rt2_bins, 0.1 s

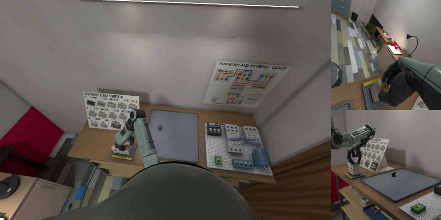R 400 333 110, 0 1 -100, -68 73 0, 30, tips 20 32 149, 31 81 150, 8 81 150, -13 49 80. Base. Camera 103 16 952, 60 13 -79, 21 -98 0

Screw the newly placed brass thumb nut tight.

0 128 128 128 127 128 138 187 128 128 128 128 128 128 128 128 128 128 128 128 128 128 128
